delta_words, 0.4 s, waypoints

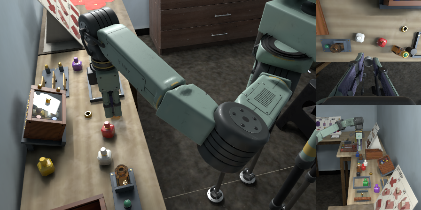R -127 516 534, 0 100 0, -25 0 97, 23. Camera 699, 0 69 72, 100 0 0

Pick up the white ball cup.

R right 30 down 17 near 137 tipaway 0 close 9
